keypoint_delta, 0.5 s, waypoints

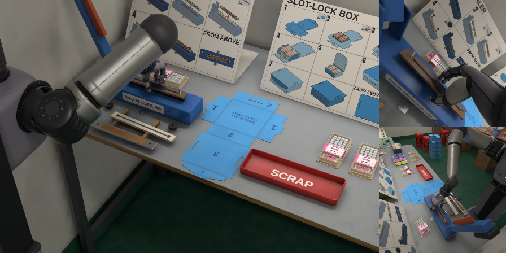R -140 1160 1490, 0 100 0, 50 0 87, 38, tips 13 14 105, 20 65 105, 5 64 105, -8 34 55. Camera 1239, -2 67 75, 100 3 0

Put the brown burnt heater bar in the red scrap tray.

R500500500515501527484501473t500514498i499490499m500490500r500500499
